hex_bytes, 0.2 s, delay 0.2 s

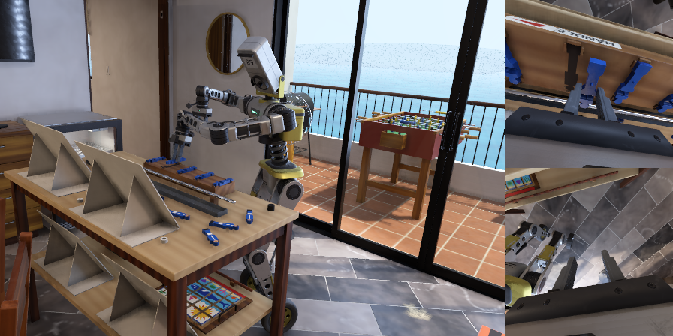R -263 422 2144, 0 100 0, -77 0 63, 46. L -348 514 1819, -19 96 -22, 77 0 -64, 27. Base. Camera 610, 1 29 96, 100 -5 0

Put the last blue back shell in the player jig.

800800800800800800953800800800800800800FFF800800800
